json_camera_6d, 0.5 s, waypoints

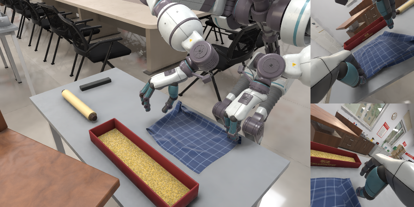R 5 14 895, -23 82 52, -97 -16 -17, 43, tips 22 26 153, 30 89 155, 6 89 154. L 274 106 846, 2 84 55, 76 -37 54, 0, tips 19 -49 154, 29 -63 155, 5 -60 154. Base. Camera 1363, -2 -84 -55
{"right": {"position": [0.005, 0.014, 0.895], "rotation": [0.051, 0.548, -0.835, -0.972, -0.164, -0.167], "gripper": 0.043, "thumb": [0.022, 0.026, 0.153], "index": [0.030, 0.089, 0.155], "middle": [0.006, 0.089, 0.154]}, "left": {"position": [0.274, 0.106, 0.846], "rotation": [-0.655, -0.403, 0.640, 0.756, -0.371, 0.539], "gripper": 0.000, "thumb": [0.019, -0.049, 0.154], "index": [0.029, -0.063, 0.155], "middle": [0.005, -0.060, 0.154]}, "base": [0.000, 0.000, 0.000]}

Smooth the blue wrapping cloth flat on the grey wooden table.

{"right": {"position": [0.000, 0.041, 0.880], "rotation": [0.051, 0.548, -0.835, -0.972, -0.164, -0.167], "gripper": 0.043, "thumb": [0.022, 0.026, 0.153], "index": [0.030, 0.090, 0.154], "middle": [0.006, 0.089, 0.154]}, "left": {"position": [0.274, 0.106, 0.846], "rotation": [-0.655, -0.403, 0.639, 0.756, -0.371, 0.539], "gripper": 0.000, "thumb": [0.025, -0.081, 0.141], "index": [0.028, -0.042, 0.145], "middle": [0.007, -0.052, 0.150]}, "base": [0.000, 0.000, 0.000]}
